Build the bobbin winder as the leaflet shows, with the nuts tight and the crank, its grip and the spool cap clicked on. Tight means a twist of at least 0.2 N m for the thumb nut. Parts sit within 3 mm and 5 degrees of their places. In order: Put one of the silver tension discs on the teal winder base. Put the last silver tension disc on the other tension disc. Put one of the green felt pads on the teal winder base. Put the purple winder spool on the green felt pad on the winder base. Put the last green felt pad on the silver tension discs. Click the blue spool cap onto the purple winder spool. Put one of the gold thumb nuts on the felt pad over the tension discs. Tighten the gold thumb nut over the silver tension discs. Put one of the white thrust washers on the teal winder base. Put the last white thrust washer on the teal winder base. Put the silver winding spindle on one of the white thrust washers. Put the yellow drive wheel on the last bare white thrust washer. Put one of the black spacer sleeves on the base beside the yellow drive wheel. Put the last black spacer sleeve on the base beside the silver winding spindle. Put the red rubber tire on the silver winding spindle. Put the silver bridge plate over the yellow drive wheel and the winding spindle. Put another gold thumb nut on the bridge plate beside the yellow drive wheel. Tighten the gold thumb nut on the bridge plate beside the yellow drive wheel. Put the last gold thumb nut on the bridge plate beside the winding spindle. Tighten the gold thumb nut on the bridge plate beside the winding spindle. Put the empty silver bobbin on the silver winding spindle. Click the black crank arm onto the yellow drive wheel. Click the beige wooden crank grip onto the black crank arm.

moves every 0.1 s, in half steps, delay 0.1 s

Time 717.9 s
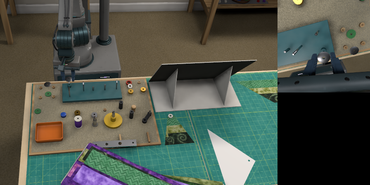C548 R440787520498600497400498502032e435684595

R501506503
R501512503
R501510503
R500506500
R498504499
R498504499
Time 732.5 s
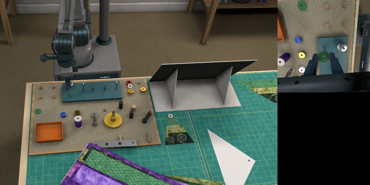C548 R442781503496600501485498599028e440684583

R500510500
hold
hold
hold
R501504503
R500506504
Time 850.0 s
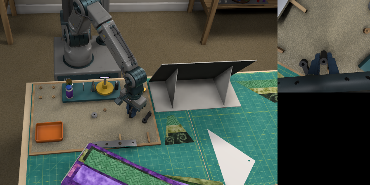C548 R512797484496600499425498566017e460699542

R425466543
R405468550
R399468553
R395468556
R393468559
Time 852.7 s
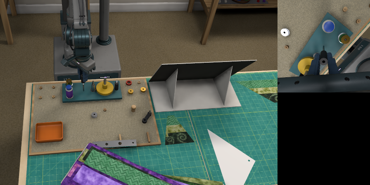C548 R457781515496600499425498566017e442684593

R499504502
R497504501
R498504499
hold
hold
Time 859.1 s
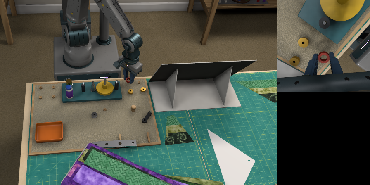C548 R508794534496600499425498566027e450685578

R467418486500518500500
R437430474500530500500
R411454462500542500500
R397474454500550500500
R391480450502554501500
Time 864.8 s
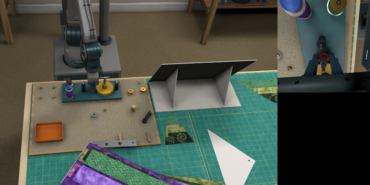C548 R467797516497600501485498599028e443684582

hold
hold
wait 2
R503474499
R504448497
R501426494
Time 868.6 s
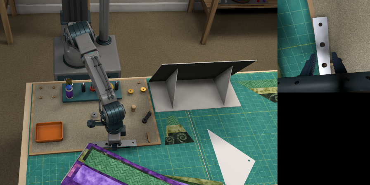C548 R496802445502599510493490599040e455720517

hold
R500500500500500500497
hold
R500500500500500500497
hold
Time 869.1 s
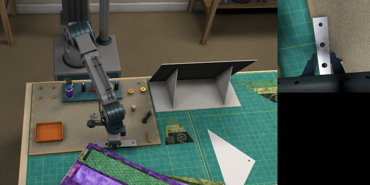C548 R496802445502599510493490599030e455720517

R500500500500500500497
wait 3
R498474503
R494450510
R486440541497500501500
R478448575497498501500
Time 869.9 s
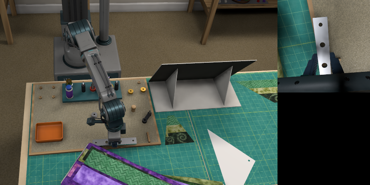C548 R495797445502599510493490599030e455718519

R473454602497496501500
R467460612496496503500
R467464617
R467464619499498502500
R465462620497496501500
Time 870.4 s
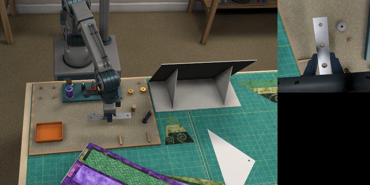C548 R487784474500600506491494599030e447694549

R463462619496496503500
R471462617496496503500
R476464613
R478468609499496502500
R475478601
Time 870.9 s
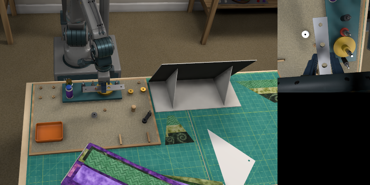C548 R480776502499600503488497599030e444685576

R484502569499498502500
R492524535
R499522511
hold
hold
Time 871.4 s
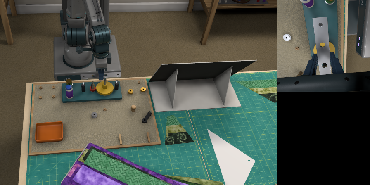C548 R476777517498600502486498599030e443684592

hold
hold
R498514499
R497526498
R497522498
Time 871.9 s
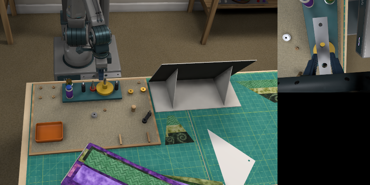C548 R476778517498600502486498599030e443684592

R498510499
R498504499
R498504499
R497504501
R497504501
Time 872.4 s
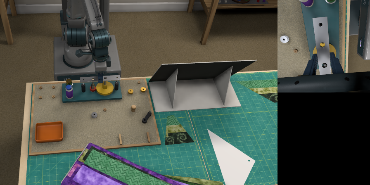C548 R476782517498600502486498599030e443684590

R500504500
R501504498
R502502501
R501502503
hold
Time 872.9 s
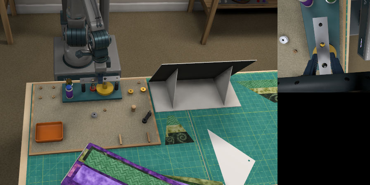C548 R476783517498600502486498599030e443684589

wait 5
R500500500
R500502500
R500504500
R498504499
R498504499
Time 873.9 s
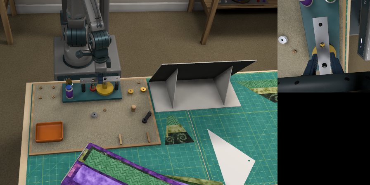C548 R476783517498600502486498599030e444684589

hold
R503502499
R503502499
R502502501
R499504502
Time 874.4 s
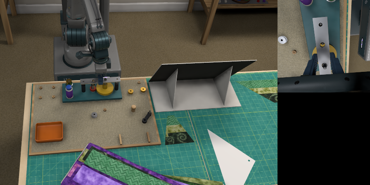C548 R476784517498600502486498599030e444684588

hold
R498502499
hold
hold
hold
R500512500
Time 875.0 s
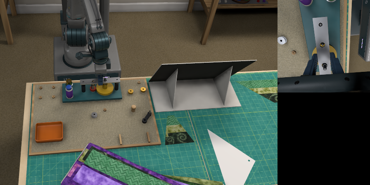C548 R476785517498600502486498599030e444684588

R500522500
R500520500
R498510499
R498504499
R500502500500500500508
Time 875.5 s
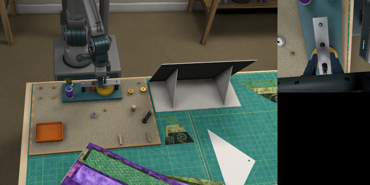C548 R476789517498600502486498599030e444684586

R500500500
hold
hold
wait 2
R500476500
R503452499500496500500
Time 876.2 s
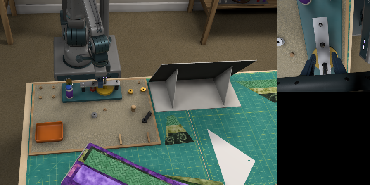C548 R475788517498600502486498599038e444684587

R513434501500482500500
R529432502500464500500
R546456503500442500500
R562488505500422500500
R568510502500412500500
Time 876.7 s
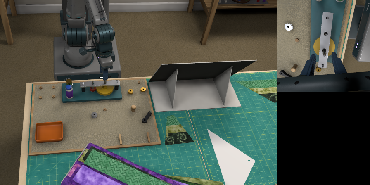C548 R483774518497600501455498589038e444684590

R568516502498412499500
R569516504498412499500
R570516505500412500500
R570520503499412502500
R565528502500416500504
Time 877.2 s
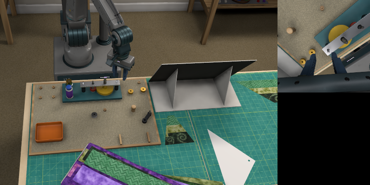C548 R499778519498600498407498536038e447685581

R551548503500434500500
R533566498500456500500e516512443
R517564498498478499497e510512453
R504546500
R500524504
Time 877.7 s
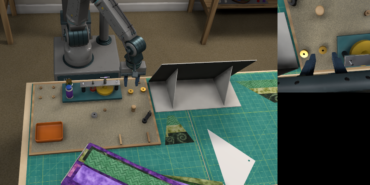C548 R510792520498600497401498485039e452688566

hold
hold
hold
R500514500
R499530502
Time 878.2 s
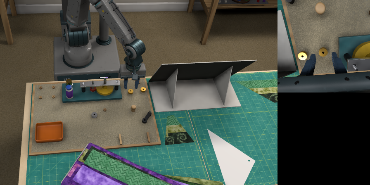C548 R510794520499600496401498485039e452688565

R499536502
R502530501
R500522500
R500512500
R497504501
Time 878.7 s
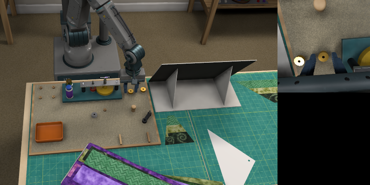C548 R511802520498600496401498485039e454690561

hold
hold
R500500500500500500477
hold
hold
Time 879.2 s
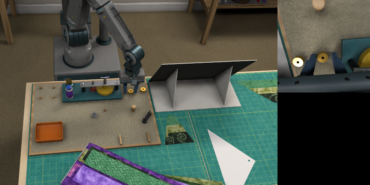C548 R510802521499600496401498485026e454690561

hold
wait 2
R502478501
R500456500500496500500
R495436502500476500500
R486432501502454501500
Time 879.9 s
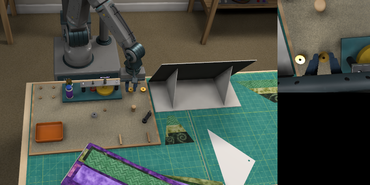C548 R510796521499600496402498482025e452688566

R479444500502434501500
R474462501500420500500
R472472500500414500500
R471476502500412500500
R471480502500412500500
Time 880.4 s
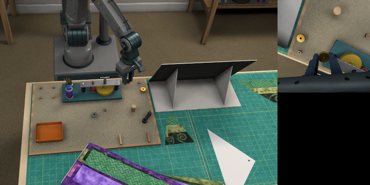C548 R504785521501600496428498431025e448686574

R473480503500412500500
R473480503499412502500
R474478501499412502500
R474480501500412500500
R475484500502418501500
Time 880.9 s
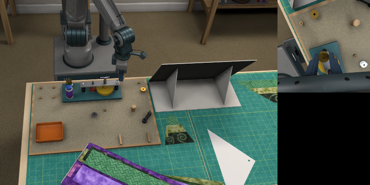C548 R496779521503600498508498400025e446684584

R480504498500440500500
R490522497500466500500
R496520500
R498508499
hold
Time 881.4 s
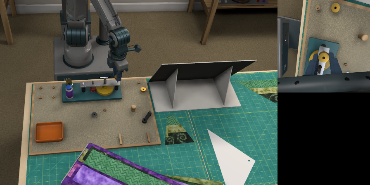C548 R492781520504600500544498410025e446684584

R500500500500500500500
hold
hold
R500504500
R497510501
R497510501
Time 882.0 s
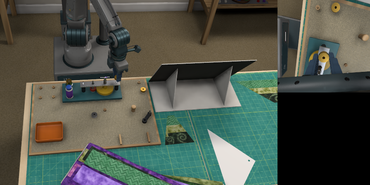C548 R492782520504600500544498410025e446684583

R499508502
hold
R500502500
hold
R501502498
R500504500
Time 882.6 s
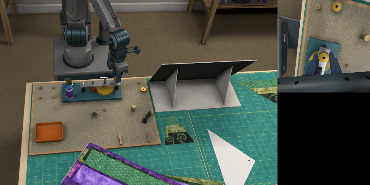C548 R492783521504600500544498410025e446684583

R500504500
R499504502
R498504499
hold
hold
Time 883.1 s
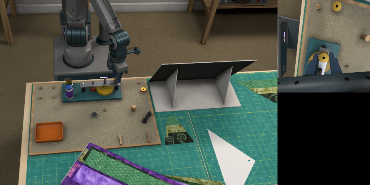C548 R492784521504600500544498410025e446684582

hold
R498506499
R500512500
R500510500
R500504500500506500500
R498504499500544500500
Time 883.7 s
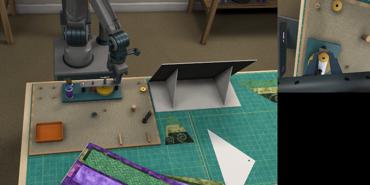C548 R492786521504600500544498410025e446684581

R498504499500588500500
R498504499500610500500
R500504500500614500500
R500502500500614500500
R500502500500614500500
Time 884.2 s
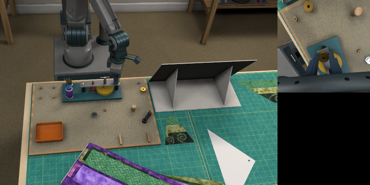C548 R492786522502600497464498407025e446684582

R500502500500614500500
R501502498500614500500
R501502498500614500500
R501502498500614500500
R501502498500616500500
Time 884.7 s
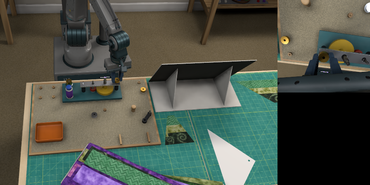C548 R494786522499600497401498484025e446684582

R501502498500616500500
R501502498500614500500
R499502497500614500500
R499502497500614500500
R499502497500614500500
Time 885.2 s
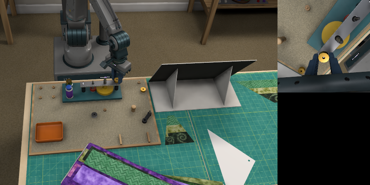C548 R495786521497600499436498577025e446684581

R499502497500614500500
R499502497500614500500
R497502496500614500500
R497502496500606500500
R499502497500568500500
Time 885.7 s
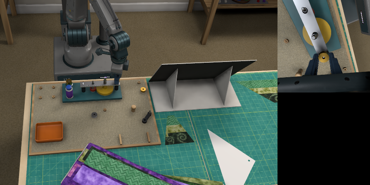C548 R494786519498600503533498594025e446685581

R498502499500528500500
hold
hold
R498502499500500500514
R498502499500500500507
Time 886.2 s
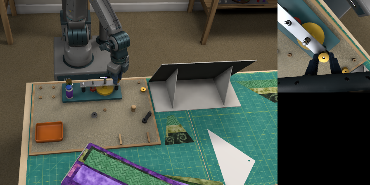C548 R494786519498600503552498585025e446685581

hold
hold
R500500500500490500500
R500500500500452500500
R500500500500410500500
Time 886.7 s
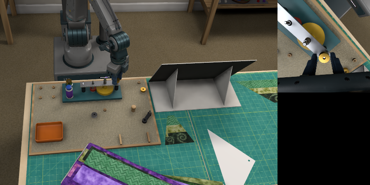C548 R494786519498600503550498587032e446685581

R500500500500390500500
R500500500500386500500
R502500501500384500500
R501500503500384500500
R499500502500384500500
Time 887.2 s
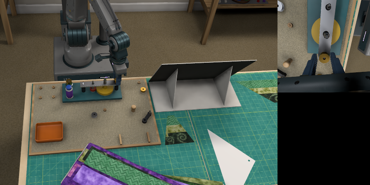C548 R495786520496600500450498587032e446685581

R499500502500384500500
R499500502500384500500
R501500503500384500500
R499500502500384500500
R499500502500384500500
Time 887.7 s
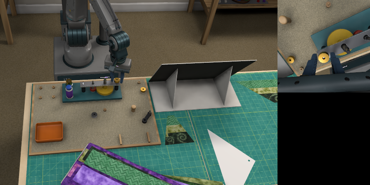C548 R494786522498600497400499509032e446684582

R497500501500384500500
R498498499500384500500
R500498500500386500500
R501500498499386502500
R501500498499384502500
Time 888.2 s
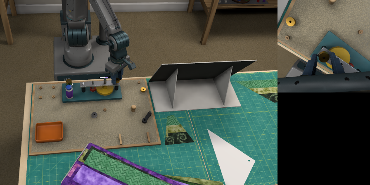C548 R493786522502600497452499413032e446684582

R501500498500384500500
R498500499500384500500
R498500499500384500500
R500500500500384500500
R500500500500384500500
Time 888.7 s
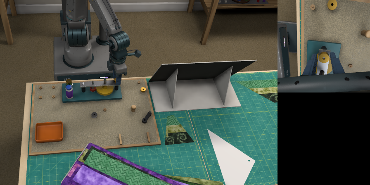C548 R492786521504600500553498415032e446685581

R498500499500384500500
R498500499500384500500
R501500498500386500500
R500500500500392500500
R500500500500432500500
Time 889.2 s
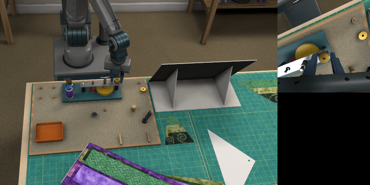C548 R493786519501600503600498503032e446685581

R500500500500474500500
R500500500
hold
R500500500500500500483
hold
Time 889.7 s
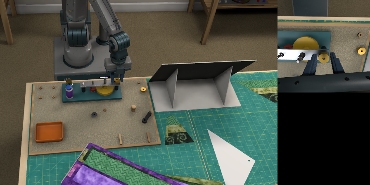C548 R493786519501600504597498524032e446685581

hold
hold
R500500500500508500500
R500500500498548499500
R500500500498590499500
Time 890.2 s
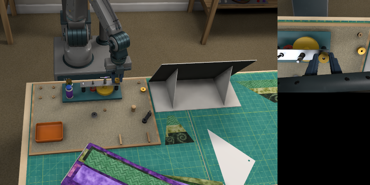C548 R493786519501600504598499519025e446685581

R500500500500612500500
R500500500500616500500
R500500500500616500500
R502500501500614500500
R502500501500616500500
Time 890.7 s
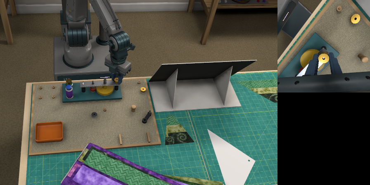C548 R492786520503600501568498426025e446685581

R502498501500616500500
R500498500500616500500
R501498498500616500500
R501498498500616500500
R501498498498616499500
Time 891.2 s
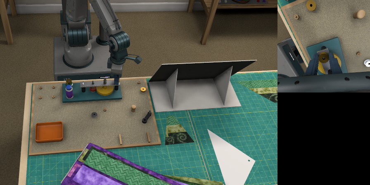C548 R493786521502600498469498405025e446685581

R501500498498616499500
R501500498500616500500
R501498498500616500500
R499498497498616499500
R499498497498614499500
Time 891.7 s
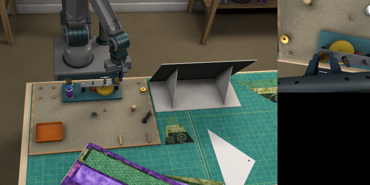C548 R494786522499600497402498480025e446685581

R499500497500616500500
R499500497500616500500
R499500497500616500500
R499500497500616500500
R499500497499616502500
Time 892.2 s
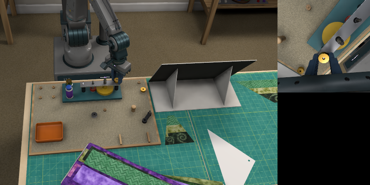C548 R495786521497600499427498568025e447685581

R499500497499616502500
R499500497500616500500
R499500497500616500500
R498500499500608500500
R498500499500568500500
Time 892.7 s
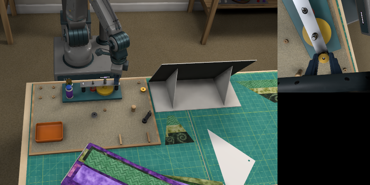C548 R494786520497600503523498597025e447685581

R498498499500526500500
hold
hold
R498498499500500500514
R498498499500500500507
